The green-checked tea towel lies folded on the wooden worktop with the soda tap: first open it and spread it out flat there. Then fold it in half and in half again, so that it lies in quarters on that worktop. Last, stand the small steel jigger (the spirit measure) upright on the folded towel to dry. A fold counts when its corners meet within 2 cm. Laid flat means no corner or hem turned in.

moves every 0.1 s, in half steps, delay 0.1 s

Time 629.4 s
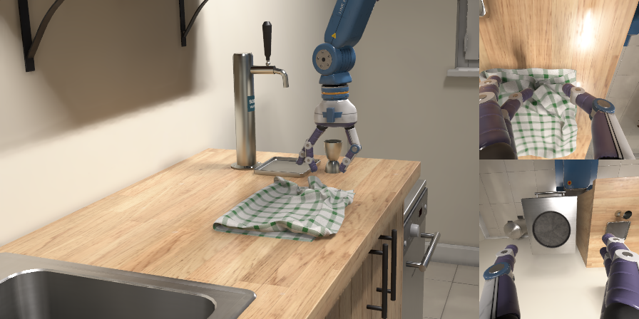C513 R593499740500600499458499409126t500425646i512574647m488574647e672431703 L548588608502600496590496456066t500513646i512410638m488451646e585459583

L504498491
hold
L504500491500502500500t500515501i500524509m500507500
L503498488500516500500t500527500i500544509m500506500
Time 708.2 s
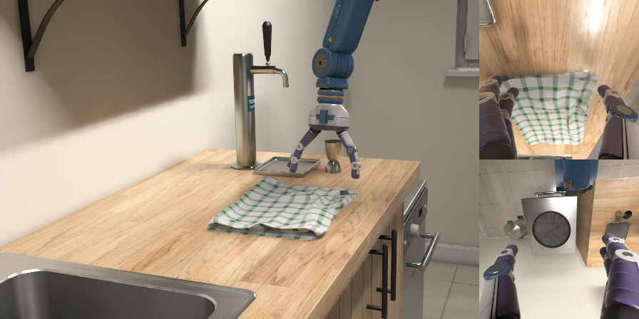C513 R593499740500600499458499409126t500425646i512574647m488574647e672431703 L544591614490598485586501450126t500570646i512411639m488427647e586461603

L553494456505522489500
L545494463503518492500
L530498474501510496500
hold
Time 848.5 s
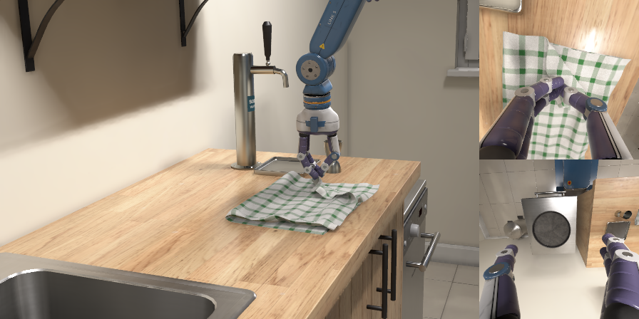C513 R593499740500600499458499409126t500425646i512574647m488574647e672431703 L539592611503600509595500469000t500505644i512498645m488493647e581465581

L495496487493474500500t500522501i500477501
L495498487493474503500t500509500i500489500
L493498488493474503500i500495500
L493498488494474501500
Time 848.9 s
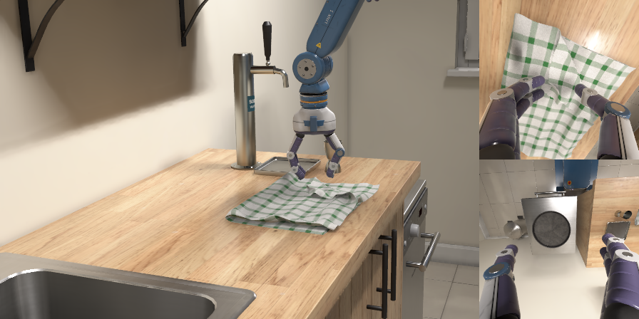C513 R593499740500600499458499409126t500425646i512574647m488574647e672431703 L536592609501600505599499487048t500534646i512469647m488468647e581466582

L495498487494474501500
L496498488494478501500
L498496489494482501500
hold
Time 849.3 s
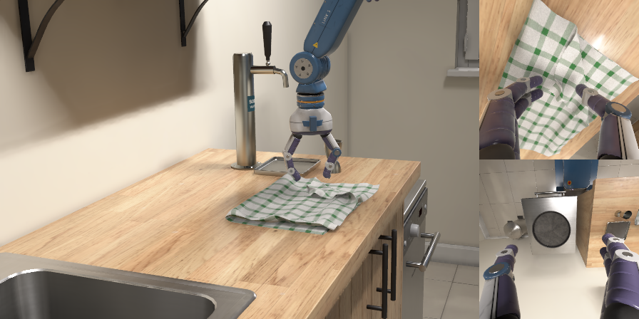C513 R593499740500600499458499409126t500425646i512574647m488574647e672431703 L534592608500600502600500504050t500534646i512467647m488467646e581466583

L504498493497496501500
L504498493
hold
hold
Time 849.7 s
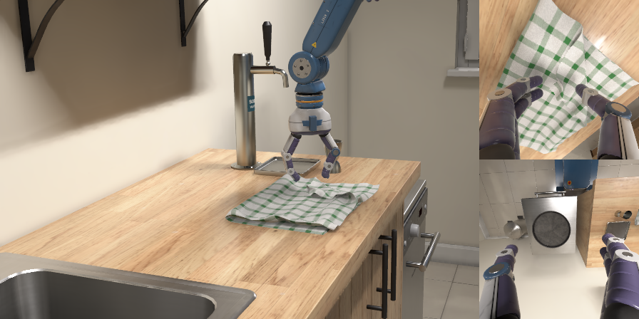C513 R593499740500600499458499409126t500425646i512574647m488574647e672431703 L534592608500600500600500509050t500534646i512467647m488467646e580466584

L509498487499494502500t500494500i500506500m500506500
L511500481499486502500t500488500i500512500m500512500
L514502476499480502500t500488500i500513500m500512500
L516504472499478502500t500498500i500502500m500501500
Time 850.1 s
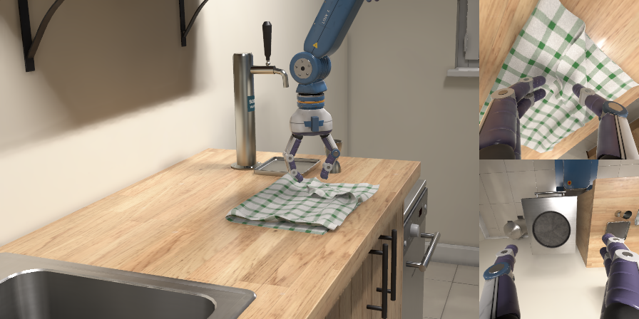C513 R593499740500600499458499409126t500425646i512574647m488574647e672431703 L534592607499600500599501515036t500527646i512474647m488474647e581466583

L515506474499480502500t500492498i500506498m500505499
L514508476499482502500t500496500i500504500m500504500
L512510482497488501500t500492498i500507499m500506499
L509510487497494501500t500486495i500512497m500511497
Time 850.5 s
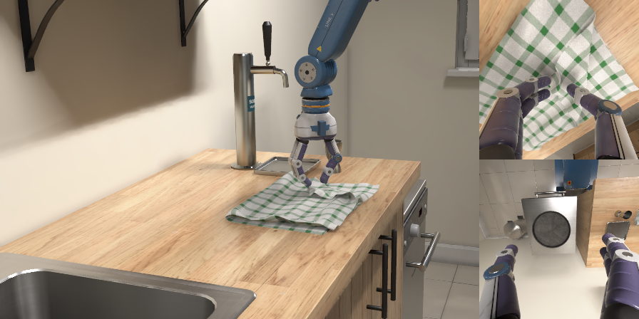C513 R593499740500600499458499409126t500425646i512574647m488574647e672431703 L536594603498600501596501528023t500520645i512480646m488479646e581467578

L507510490t500497499i500502499m500502499
L506510492t500504502i500497501m500499501
L506510492
L507510493
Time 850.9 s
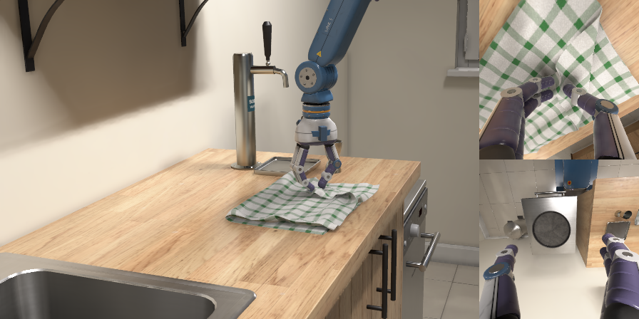C513 R593499740500600499458499409126t500425646i512574647m488574647e672431703 L536597603498600500596502529016t500516644i512484646m488483646e580469579

L507508493
L507506493
hold
hold
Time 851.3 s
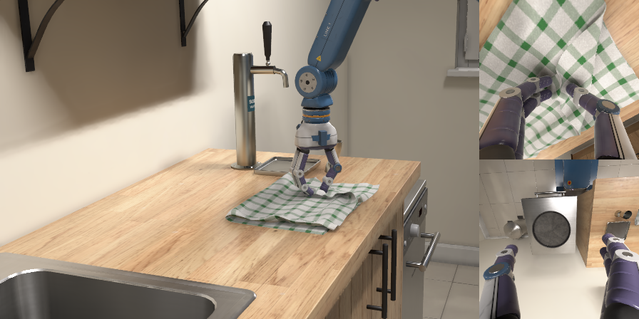C513 R593499740500600499458499409126t500425646i512574647m488574647e672431703 L536599603498600500596501529020t500519645i512482646m488482646e579470580

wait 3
L506498492
hold
L507498493
hold
hold
L506498492499498502500t500495500i500505500m500504500
hold
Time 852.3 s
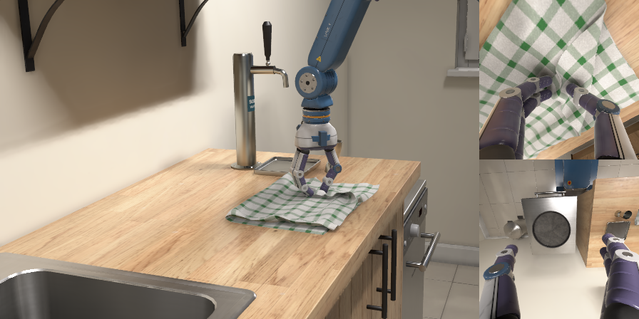C513 R593499740500600499458499409126t500425646i512574647m488574647e672431703 L536599603498600500596502529020t500519645i512482647m488482646e578470580

L504498491t500495500i500505500m500504500
Lt500495500i500505500m500505500
L504496491t500495500i500505500
L502496489t500495500i500505500m500505500
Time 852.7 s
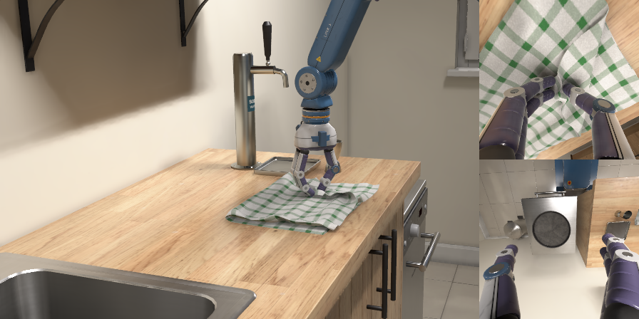C513 R593499740500600499458499409126t500425646i512574647m488574647e672431703 L536599603498600500596502530009t500513646i512487647m488487647e578471580

L502496489499500502500t500495500i500505500m500505500
L504498491t500495500i500505500m500505500
Lt500495500i500505500m500505500
Lt500494500i500506500m500505500
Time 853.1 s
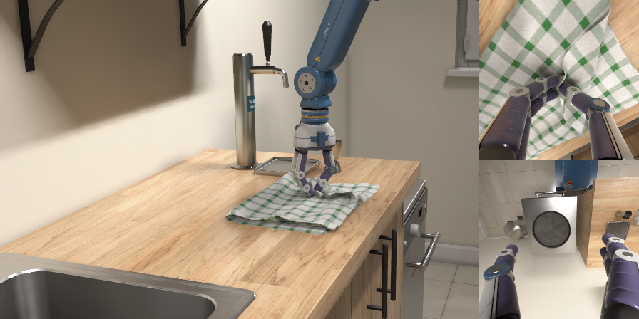C513 R593499740500600499458499409126t500425646i512574647m488574647e672431703 L535599603497600500596502529000t500508646i512492647m488491647e578471580

Lt500493499i500507499m500506499
Lt500498499i500507499m500507499
L506498492t500495498i500505498m500504498
Lt500486493i500511494m500511495
Lt500477488i500517491m500516492
Lt500472483i500522488m500521489
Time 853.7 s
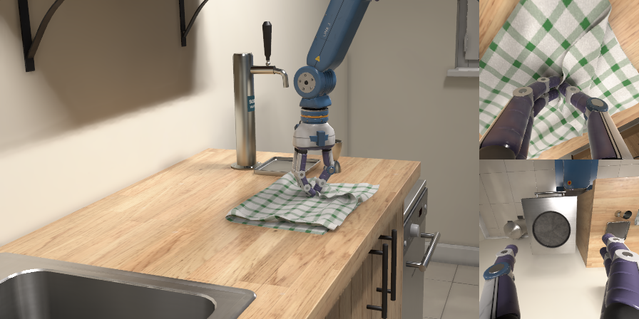C513 R593499740500600499458499409126t500425646i512574647m488574647e672431703 L534599603497600500596503529000t500507647i512494648m488493648e578471580

Lt500473484i500521489
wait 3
L508494491
L508490491
L508484491
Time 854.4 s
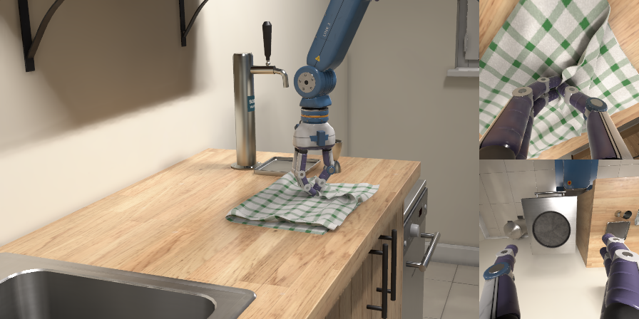C513 R593499740500600499458499409126t500425646i512574647m488574647e672431703 L535599603497600500596503529000t500506646i512495647m488494647e578471580

L510482492
L512480493
L513480495
L516478494
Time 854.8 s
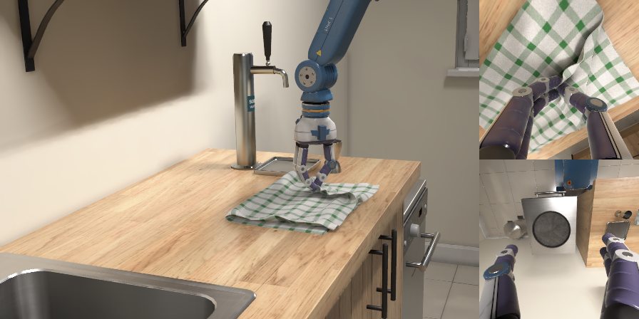C513 R593499740500600499458499409126t500425646i512574647m488574647e672431703 L535596603497600500596503529000t500506646i512495647m488494647e580468579

L516478494
L514480493
L514484493
hold
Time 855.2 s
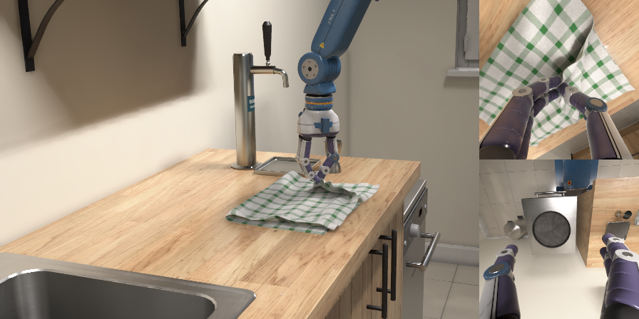C513 R593499740500600499458499409126t500425646i512574647m488574647e672431703 L537592603497600500596503529000t500506646i512495647m488494647e582465577

L508496491
hold
hold
hold
L508496491
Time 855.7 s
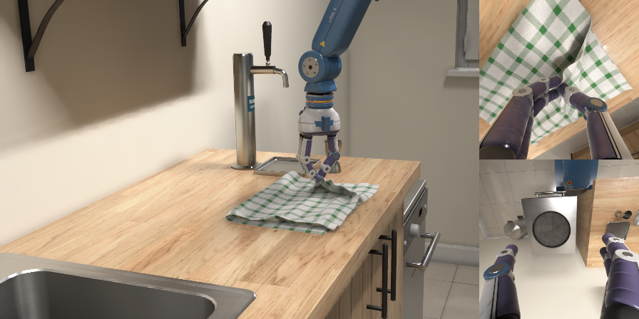C513 R593499740500600499458499409126t500425646i512574647m488574647e672431703 L538591603497600500596503529000t500506646i512495647m488494647e582465577

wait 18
L517494492
L528488495497498501500
L537486496499496502500
L546488497499496502500
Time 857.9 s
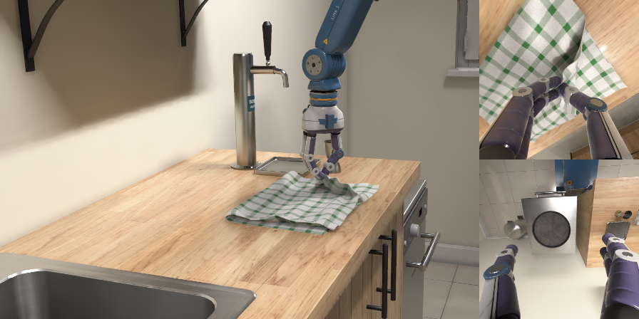C513 R593499740500600499458499409126t500425646i512574647m488574647e672431703 L540590604497600499595503530000t500506646i512495647m488494647e583463576

L549492499498496503500
L549500499
L546506500498498503500
L542510499498498503500
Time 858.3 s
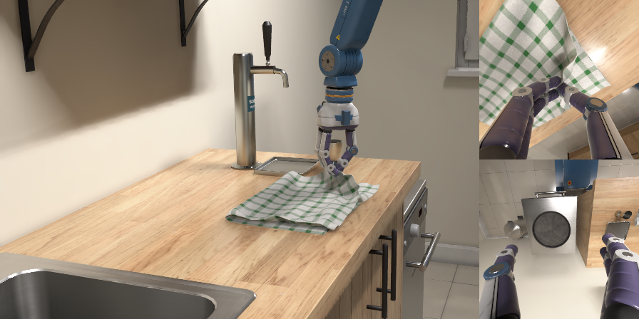C513 R593499740500600499458499409126t500425646i512574647m488574647e672431703 L548589606495600499595505532000t500506646i512495647m488494647e585460577

L536514497498498503500
L532516495498498503500
L531516494498500503500
L531516494
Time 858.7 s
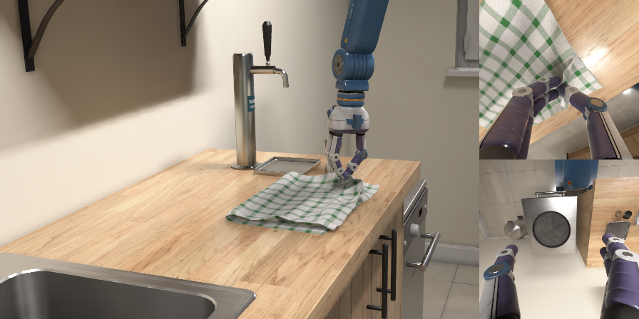C513 R593499740500600499458499409126t500425646i512574647m488574647e672431703 L554592607492600497594508533000t500506646i512495647m488494647e585459581

L529516496501500503500
L528514495
hold
hold
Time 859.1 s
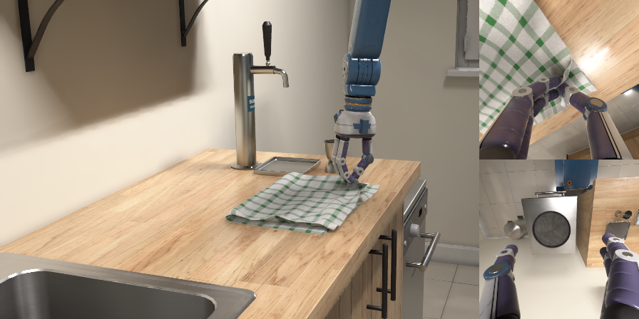C513 R593499740500600499458499409126t500425646i512574647m488574647e672431703 L557595609491600498594509532000t500506646i512495647m488494647e584460585

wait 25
Lt500475485i500520490m500520490
Lt500487491i500509494m500509494
Lt500510498i500488499m500489499
Lt500522499i500476499m500480499
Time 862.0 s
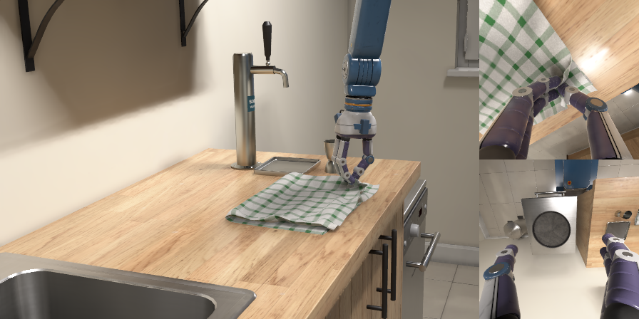C513 R593499740500600499458499409126t500425646i512574647m488574647e672431703 L557595609491600498594509532000t500506646i512495647m488494647e584460585

Lt500529500i500476500m500478500
Lt500522501i500479501m500479501
Lt500510500i500489500m500488500
Li500495500
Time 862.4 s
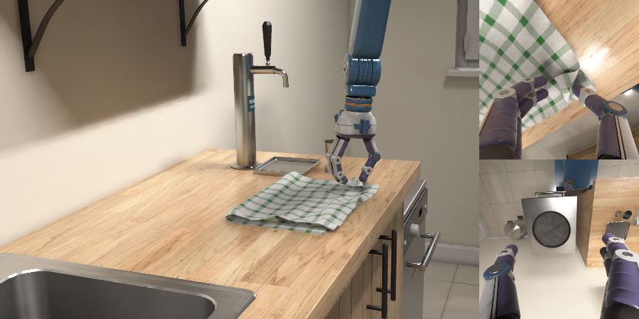C513 R593499740500600499458499409126t500425646i512574647m488574647e672431703 L557595609491600498594509532042t500532645i512472646m488473646e584460585

Lm500498500
hold
L515500488499500502500
L513498487
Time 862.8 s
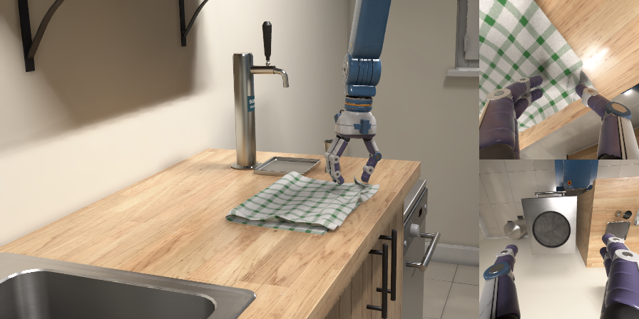C513 R593499740500600499458499409126t500425646i512574647m488574647e672431703 L557595609491600498594509532050t500534645i512467646m488467646e584460585

L512496489
L512494489
L512490489
L509488490
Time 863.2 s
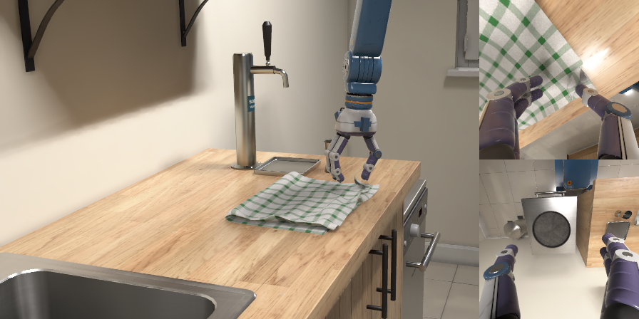C513 R593499740500600499458499409126t500425646i512574647m488574647e672431703 L557593608491600497594510532050t500534645i512467646m488467646e585459584

L509486490
L508484488
L509484487
L508484488
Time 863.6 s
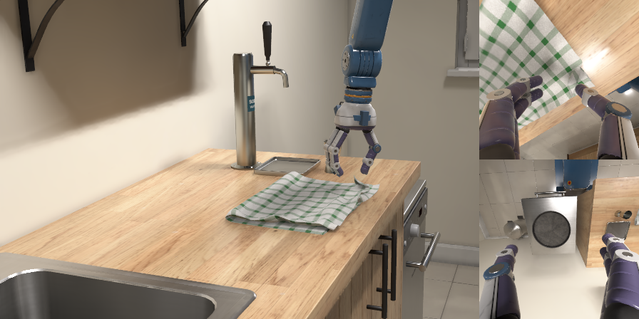C513 R593499740500600499458499409126t500425646i512574647m488574647e672431703 L556590608491600498594510532050t500534645i512467646m488467646e587457582

L508484488
L509490490
hold
hold
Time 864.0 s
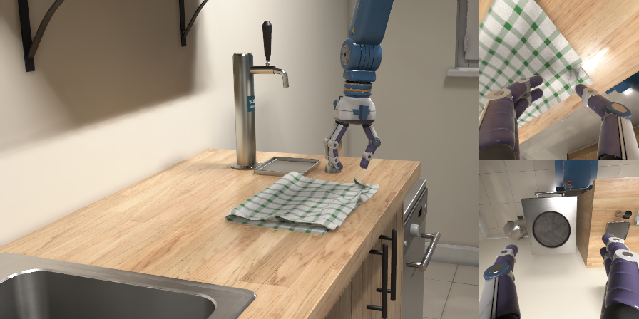C513 R593499740500600499458499409126t500425646i512574647m488574647e672431703 L556587608491600498594510532050t500534645i512467646m488467646e589455580

hold
hold
L515502488496504502500
L518502491495508504500
L523504491495512504500
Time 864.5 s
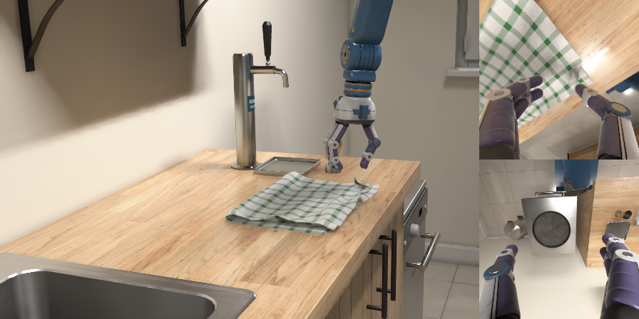C513 R593499740500600499458499409126t500425646i512574647m488574647e672431703 L556587608490599497594510531050t500534645i512467646m488467646e589455581

L524504492495516504500
L526504493494518506500
L528504495496518507500
L528506495496516507500
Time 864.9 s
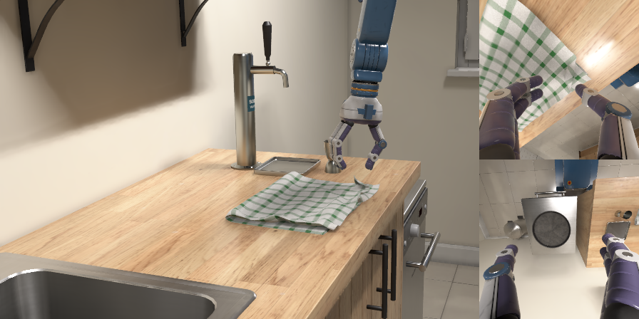C513 R593499740500600499458499409126t500425646i512574647m488574647e672431703 L559587609486599494597514520050t500534645i512467646m488467646e590453586

L526506493494516506500
L526506493495514504500
L522506496496512502500
L518506495
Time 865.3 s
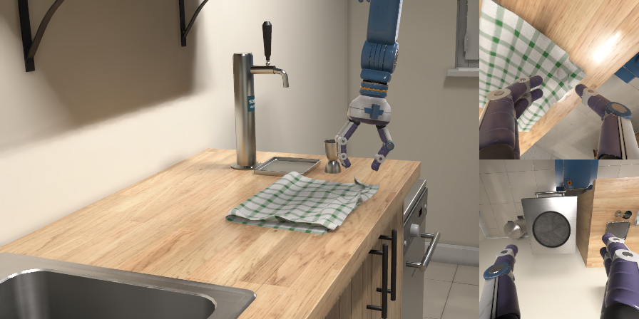C513 R593499740500600499458499409126t500425646i512574647m488574647e672431703 L562587609482598493598519508050t500534645i512467646m488467646e591452591

hold
hold
hold
L508506491502496497500t500495500i500505500m500505500
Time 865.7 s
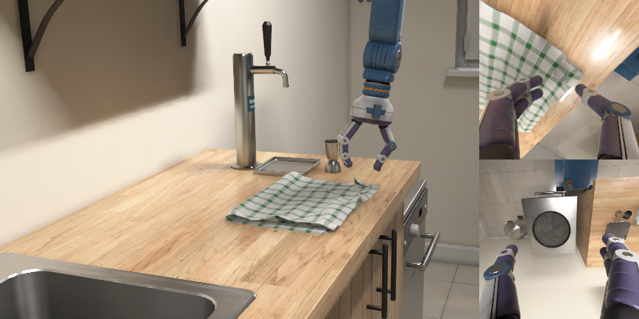C513 R593499740500600499458499409126t500425646i512574647m488574647e672431703 L563587609481598493598519505050t500534645i512467646m488467646e592452592

L507508493503492492500
L504510493505488489500m500505500
L503510492506484487500t500495499i500504499m500504499
L501510491506482487500t500499500i500501500m500501500
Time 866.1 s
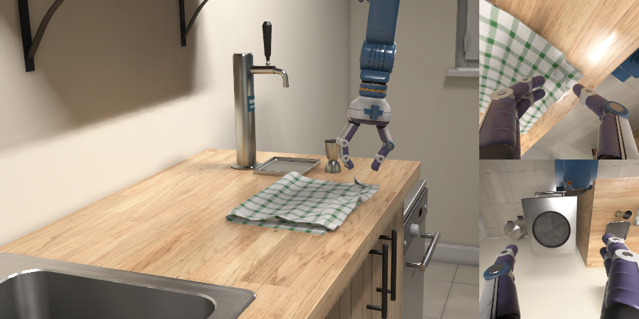C513 R593499740500600499458499409126t500425646i512574647m488574647e672431703 L563588610486599494598514510042t500530645i512471646m488471647e590453590

L501508491506484487500t500495499i500504499m500504499
L503508492506486487500t500501501i500500501m500500501
L504510491505488489500
L505514489503492492500
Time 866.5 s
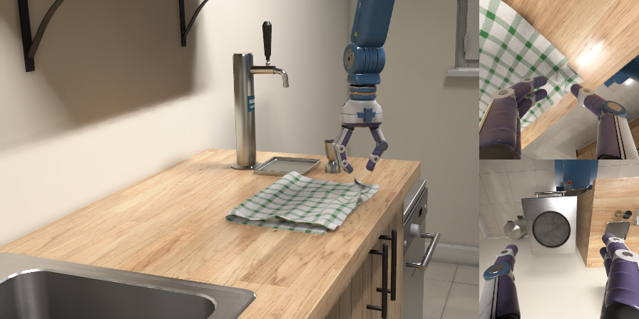C513 R593499740500600499458499409126t500425646i512574647m488574647e672431703 L561589611497600498598504522035t500526645i512474646m488474646e588455585

L507518490502494497500t500501500
L508522488501498498500
L508522488
L509522487500500500500
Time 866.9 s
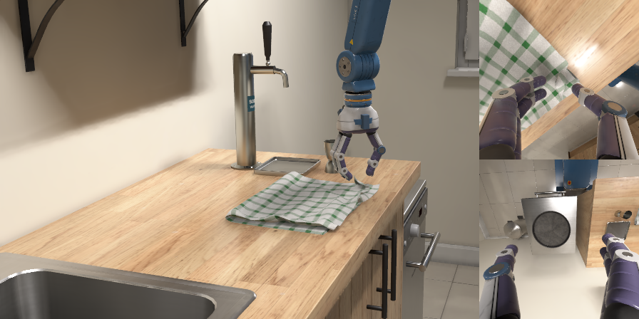C513 R593499740500600499458499409126t500425646i512574647m488574647e672431703 L561593611501600500597499526039t500528646i512473647m488473647e585459585

L509520487
L509518487498500499500
L509514487
L511508488500500500500
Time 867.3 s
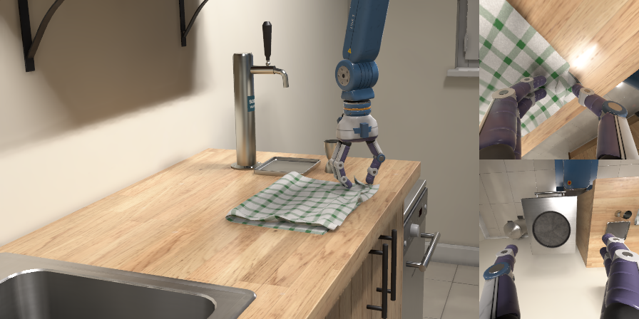C513 R593499740500600499458499409126t500425646i512574647m488574647e672431703 L560598611502600500597498526039t500528646i512473647m488473647e583462587

hold
hold
hold
L510498485498498503500
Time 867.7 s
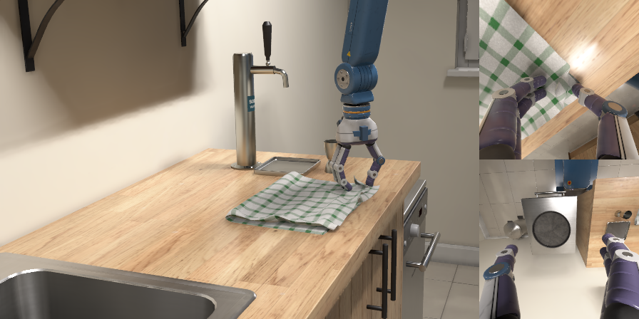C513 R593499740500600499458499409126t500425646i512574647m488574647e672431703 L561599611502600501597498525039t500528646i512473647m488473647e582463588

L512498486497498508500
hold
hold
hold
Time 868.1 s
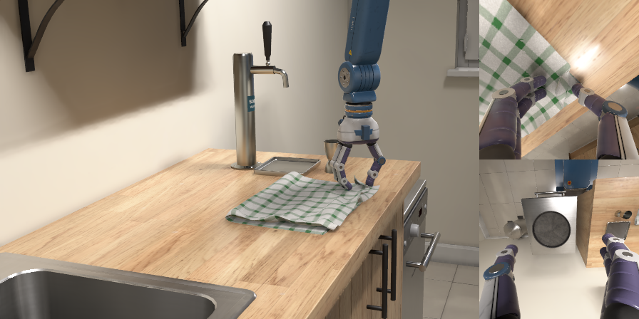C513 R593499740500600499458499409126t500425646i512574647m488574647e672431703 L561599611499600500596501526039t500528646i512473647m488473647e583463588

hold
L513502487t500495500i500506500m500506500
hold
L515502488t500495500i500506500m500506500
L515500488t500495500i500506500m500506500
L516500487499500502500t500495500i500506500m500506500
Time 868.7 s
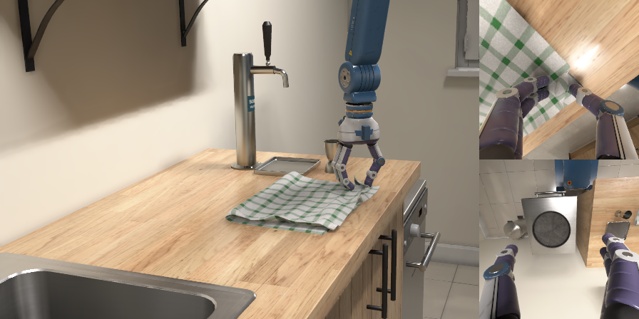C513 R593499740500600499458499409126t500425646i512574647m488574647e672431703 L561599611499600500596501526029t500524646i512478647m488478647e583463589

Lt500495500i500506500m500506500
L516502487t500495500i500506500m500506500
Lt500495500i500506500m500506500
L516502487t500495500i500506500m500506500
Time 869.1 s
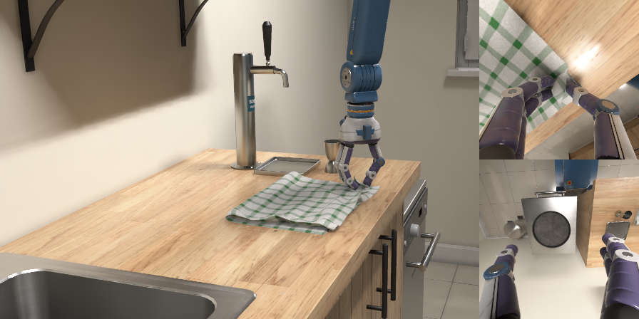C513 R593499740500600499458499409126t500425646i512574647m488574647e672431703 L562599611499600500596501526017t500518646i512484647m488484647e583462589

L516500487499500502500t500495500i500506500m500506500
L516500487t500495500i500506500m500506500
L516502487t500495500i500506499m500507499
L516502487t500495500i500506499m500507499
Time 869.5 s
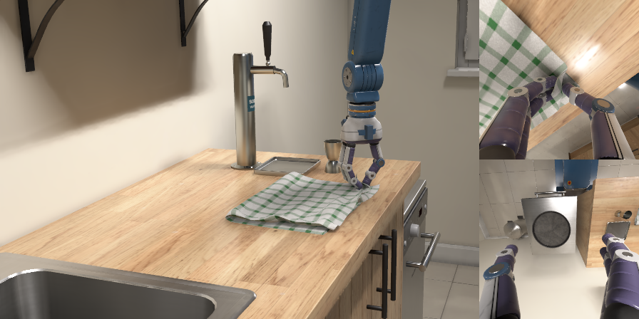C513 R593499740500600499458499409126t500425646i512574647m488574647e672431703 L562599611499600499596501526004t500512646i512491647m488491647e583462590

L516502487499500502500t500495500i500506500m500506500
L516502487t500494500i500506500m500506500
L516502487t500493499m500506499
Lt500491496i500507497m500508496
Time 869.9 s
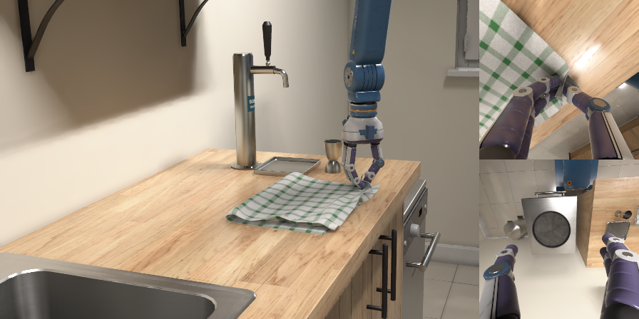C513 R593499740500600499458499409126t500425646i512574647m488574647e672431703 L563599612499600499597502526000t500510647i512495648m488494648e583462591

Lt500482491i500514493m500516492
Lt500474485i500521489m500522488
L514502486499500502500t500473485i500521489m500523488
Lt500474485i500520489
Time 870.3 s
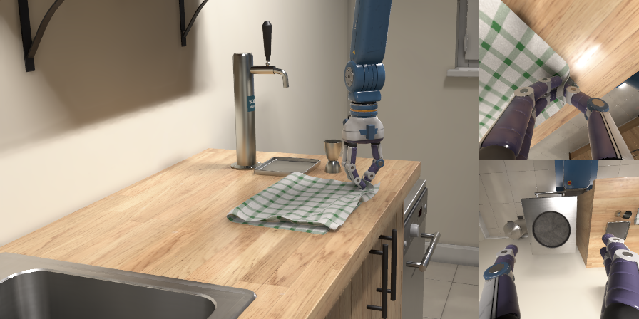C513 R593499740500600499458499409126t500425646i512574647m488574647e672431703 L563599612498600499597502526000t500508646i512497647m488495648e583462591

hold
hold
L510498485
L506492484500500500500
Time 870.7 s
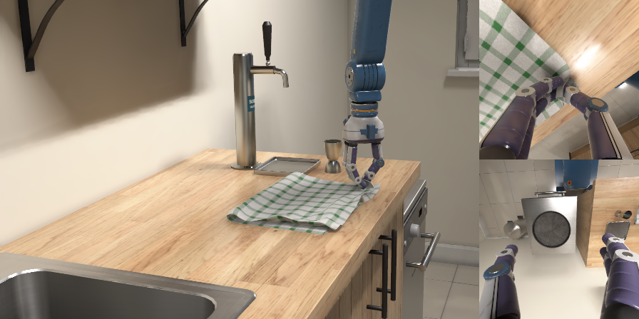C513 R593499740500600499458499409126t500425646i512574647m488574647e672431703 L563598612498600499597502526000t500507646i512498647m488496648e583462591

L501486481
L496482481501500498500
L489480481501498498500
L483478479
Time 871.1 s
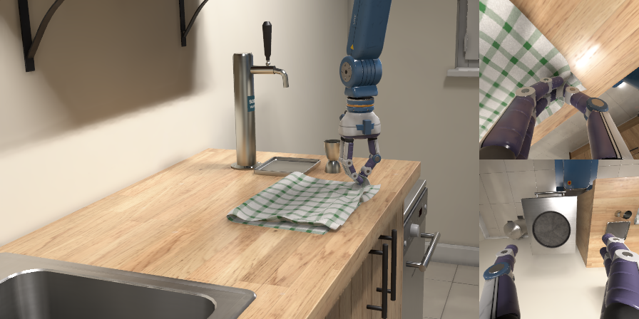C513 R593499740500600499458499409126t500425646i512574647m488574647e672431703 L561595611499600500597501526000t500507646i512499647m488496648e584460587

L477480477500498500500
L474482478500496500500
L470488477
L467494478
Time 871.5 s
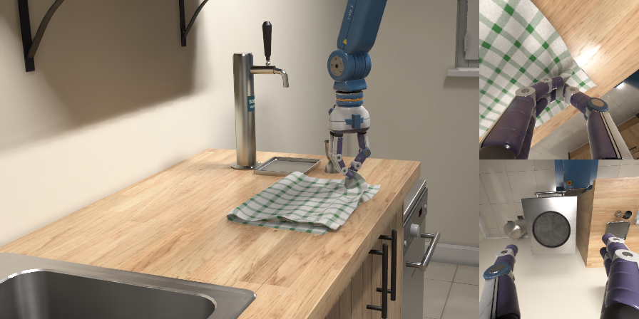C513 R593499740500600499458499409126t500425646i512574647m488574647e672431703 L554591608500600501596500528000t500507646i512499647m488496648e585460580

L468502479497498501500
L470506480
L472510481
L476512482499498502500
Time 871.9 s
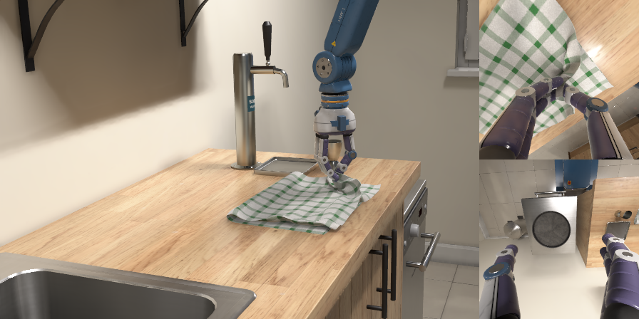C513 R593499740500600499458499409126t500425646i512574647m488574647e672431703 L546592606500600500596500529000t500507646i512499647m488496648e583462578

L484516484
L490516486
L496516488
L501512491
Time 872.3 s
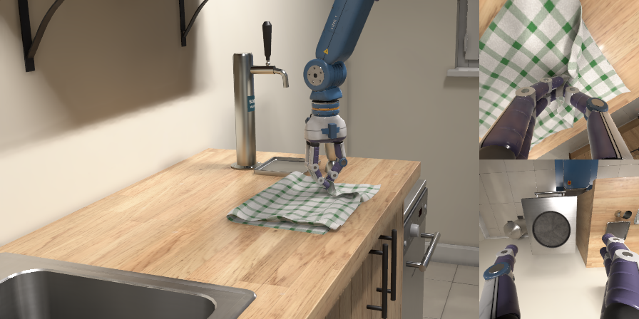C513 R593499740500600499458499409126t500425646i512574647m488574647e672431703 L541596604500600500596500529000t500507646i512499647m488496648e581466579

hold
hold
hold
L511490491
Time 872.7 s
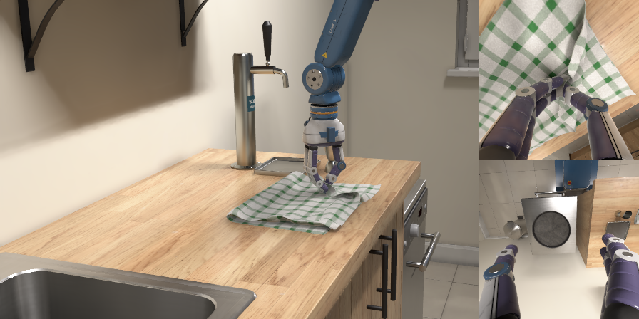C513 R593499740500600499458499409126t500425646i512574647m488574647e672431703 L541598604500600500596500529000t500507646i512499647m488496648e580468580

L516484491
L522478496
L528476497
L534476499498500503500
